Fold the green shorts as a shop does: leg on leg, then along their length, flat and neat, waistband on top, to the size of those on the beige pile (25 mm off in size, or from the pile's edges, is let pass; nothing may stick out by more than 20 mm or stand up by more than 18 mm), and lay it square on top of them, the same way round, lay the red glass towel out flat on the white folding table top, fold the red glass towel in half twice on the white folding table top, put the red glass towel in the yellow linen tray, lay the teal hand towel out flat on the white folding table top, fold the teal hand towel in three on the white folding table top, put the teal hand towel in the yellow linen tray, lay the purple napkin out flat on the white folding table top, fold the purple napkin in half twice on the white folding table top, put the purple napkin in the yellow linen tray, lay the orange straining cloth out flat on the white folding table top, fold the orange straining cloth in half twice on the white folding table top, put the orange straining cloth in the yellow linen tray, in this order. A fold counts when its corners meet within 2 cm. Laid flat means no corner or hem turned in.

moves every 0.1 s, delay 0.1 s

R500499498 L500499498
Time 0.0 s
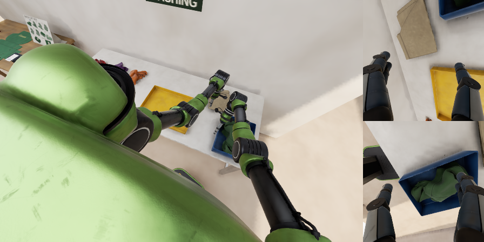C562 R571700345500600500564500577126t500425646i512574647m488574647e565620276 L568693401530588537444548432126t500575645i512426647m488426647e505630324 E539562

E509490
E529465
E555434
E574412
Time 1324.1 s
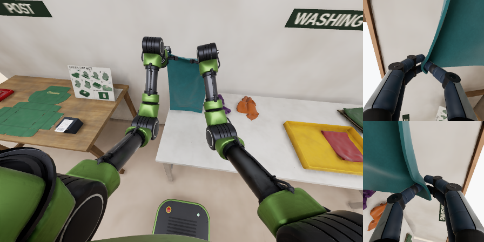C551 R536587435523520595505402519000t500494646i512510648m488508647e537609316 L478583443518520596496598480000t500507646i512494648m488496647e458613330 E508552

R498509483499500501500 L499509483499500500500
R498509484498500501500 L499509484499500501500
R499510485 L498510484498500501500
R499510486 L498511485
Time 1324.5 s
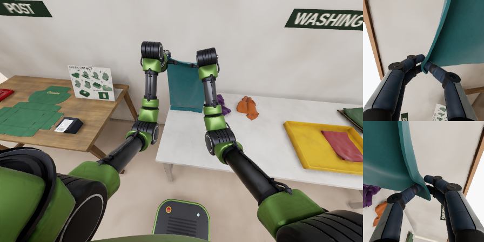C551 R535590430523522595505402521000t500494646i512510648m488508647e537614313 L477586438518522596496598479000t500507646i512494648m488496647e457617327 E508552

R500510488499500500500 L499509487
R500507490 L499507490499500500500
R500503493 L500503494
hold
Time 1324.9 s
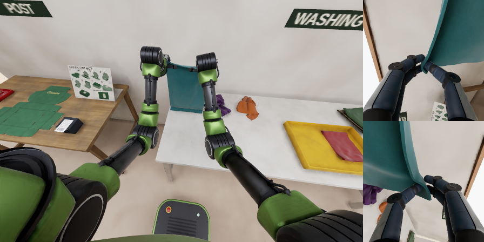C551 R534593426523523595505403523000t500494646i512510648m488508647e537617311 L476590434518523595495597477000t500507646i512494648m488496647e457621324 E508552

hold
hold
hold
hold
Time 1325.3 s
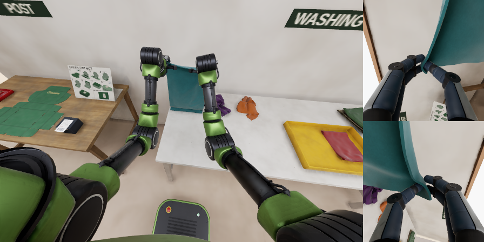C551 R534594425523523595505403523000t500494646i512510648m488508647e537618310 L476590433518524595495597477000t500507646i512494648m488496647e457621324 E508552

R501499499
R501499500
hold
hold
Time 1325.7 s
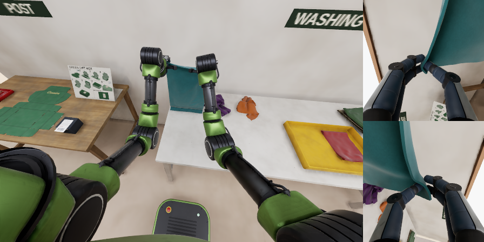C551 R534594425523523595505403523000t500494646i512510648m488508647e537618310 L476590433518524595495597477000t500507646i512494648m488496647e457621324 E508552

hold
R500499498
hold
hold
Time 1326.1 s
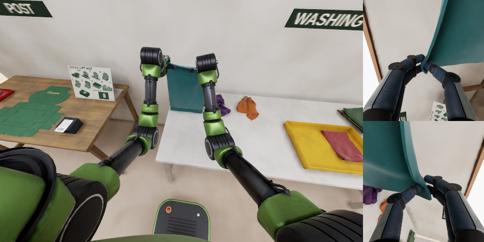C551 R534594426523523595505403523000t500494646i512510648m488508647e537618311 L476590433518524595495597477000t500507646i512494648m488496647e457621324 E508552

hold
hold
hold
hold
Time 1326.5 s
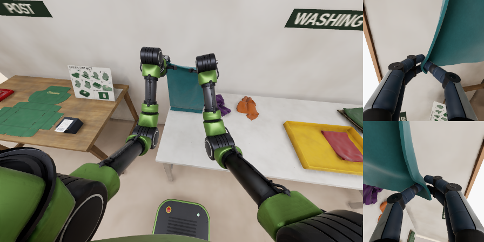C551 R534594426523523594505403523000t500494646i512510648m488508647e537618310 L476590433518524595495597477000t500507646i512494648m488496647e457621324 E508552

hold
hold
hold
hold
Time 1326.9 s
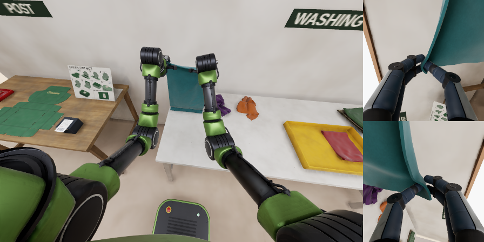C551 R534594426523523594505403523000t500494646i512510648m488508647e537618310 L476590433518524595495597477000t500507646i512494648m488496647e457621324 E508552

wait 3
R501495501 L501494501
R502490504 L501489504501500500500
R502483509501500500500 L502483509
R502479513502500500500 L502479513502500500500
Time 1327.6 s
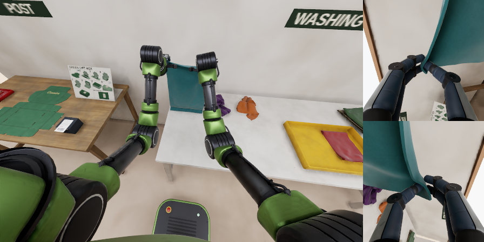C551 R534592427523523595505403523000t500494646i512510648m488508647e537617311 L477588435518524595495597477000t500507646i512494648m488496647e457620325 E508552

R503476516 L502477516502500499500
R504477518503501499500 L503477517503500499500
R504477519 L503478518
R503479519503500499500 L504478519503500500500
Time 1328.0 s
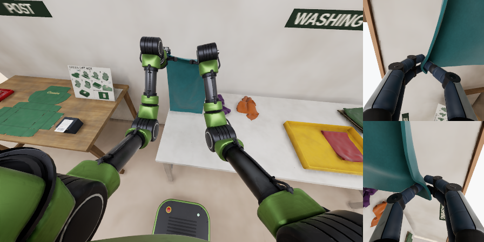C551 R535585433524521595505402520000t500494646i512510648m488508647e537610316 L477581441518521596496598479000t500507646i512494648m488496647e457614329 E508552

R503479520503500500500 L504478520503500500500
R503480520503500500500 L504479521503500499500
R503481521503500500500 L504481522503500499500
R503483522504500499500 L504483523504500499500
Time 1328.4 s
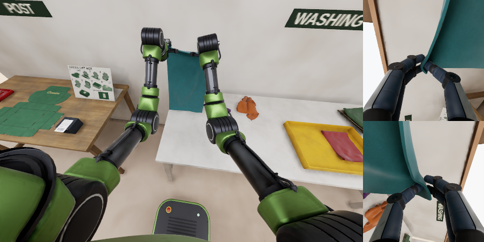C551 R536578441524518595504402517000t500494646i512510648m488508647e537602320 L479574449519518597497598482000t500507646i512494648m488496647e458606334 E508552

R504487524 L504487525
R505491526503500499500 L504490526503500500500
R505494527 L504494527503500500500
R505497527502499500500 L505497526
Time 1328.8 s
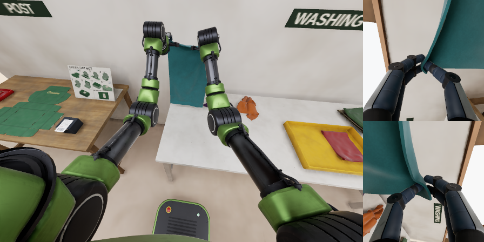C551 R538574450524514596503401514000t500494646i512510648m488508647e538592324 L480570458519514597497599486000t500507646i512494648m488496647e459598338 E508552

R504498523 L504498522
R503499517 L503497517501500500500
R502498508501500500500 L502498509
hold
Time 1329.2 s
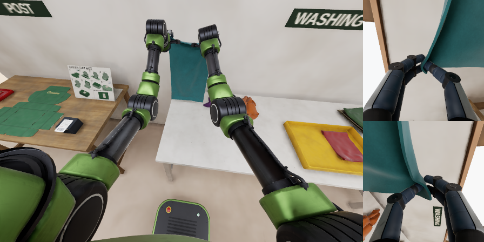C551 R539573458524513596503401512000t500494646i512510648m488508647e539582327 L481569466519513597497599487000t500507646i512494648m488496647e459591340 E508552

hold
hold
hold
hold
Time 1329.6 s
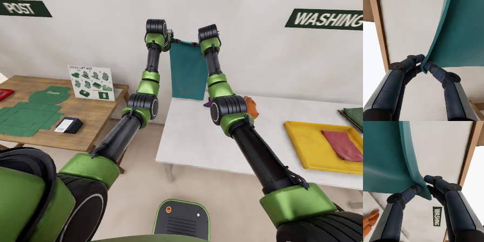C551 R539573459524512596503401512000t500494646i512510648m488508647e539581327 L481569467519513597497599488000t500507646i512494648m488496647e459589341 E508552

hold
hold
B503500500
B510500500
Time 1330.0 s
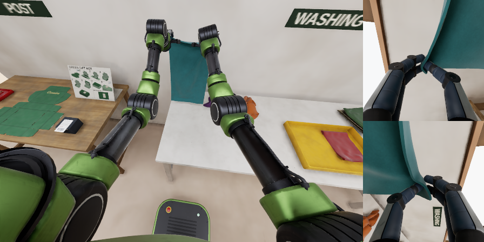C551 R539573459524512596503401512000t500494646i512510648m488508647e539581327 L481569467519513597497599488000t500507646i512494648m488496647e459589341 E508552

R501500499 B520500500
B530500500
B536500500
B538500500
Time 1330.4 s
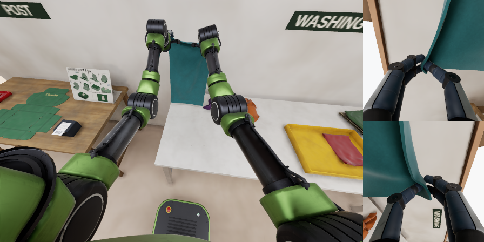C552 R539575462524512596503401512000t500494646i512510648m488508647e539583329 L482571470519512597497599488000t500507646i512494648m488496647e459591343 E508552

B535500500
B530500500
B521500501
B510500501
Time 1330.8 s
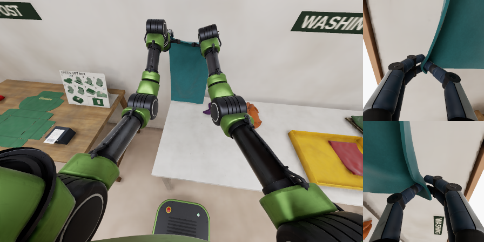C552 R540576463523513597503401512000t500494646i512510648m488508647e541584329 L482572470518513598497599487000t500507646i512494648m488496647e461592341 E508552

hold
hold
hold
hold
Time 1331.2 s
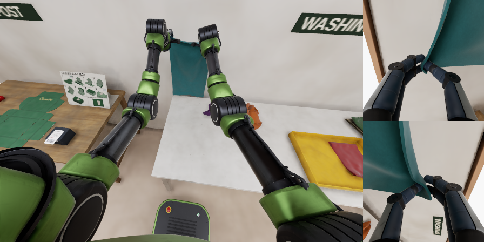C552 R540575462523512597503401512000t500494646i512510648m488508647e541584331 L482571469518512598498599488000t500507646i512494648m488496647e461593343 E508552

hold
hold
hold
hold
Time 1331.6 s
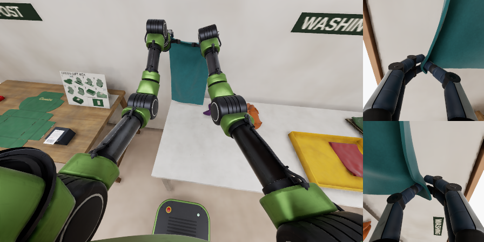C552 R540576463523512597503401512000t500494646i512510648m488508647e541583330 L482572470518513598497599487000t500507646i512494648m488496647e461592343 E508552

hold
hold
hold
hold
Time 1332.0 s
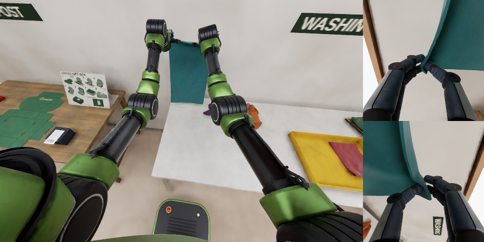C552 R540576463523512597503401512000t500494646i512510648m488508647e541584331 L482572470518513598497599488000t500507646i512494648m488496647e461592344 E508552

hold
hold
hold
hold
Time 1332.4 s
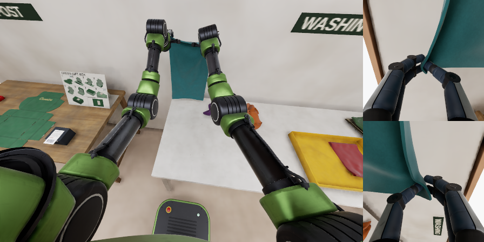C552 R540576462523512597503401512000t500494646i512510648m488508647e541584331 L482572470518513598497599488000t500507646i512494648m488496647e461592343 E508552

hold
hold
hold
hold
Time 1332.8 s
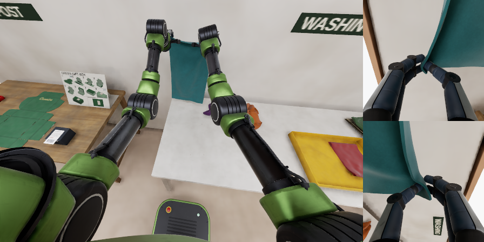C552 R540576463523512597503401512000t500494646i512510648m488508647e541584331 L482572470518513598497599488000t500507646i512494648m488496647e461592343 E508552

hold
hold
hold
hold
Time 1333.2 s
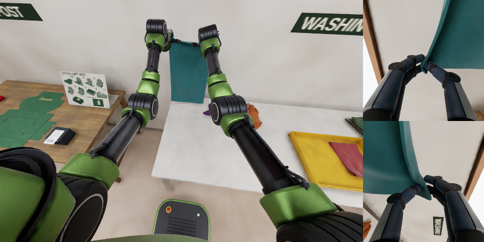C552 R540576462523512597503401512000t500494646i512510648m488508647e541584331 L482572470518513598497599488000t500507646i512494648m488496647e461592343 E508552

hold
hold
hold
hold
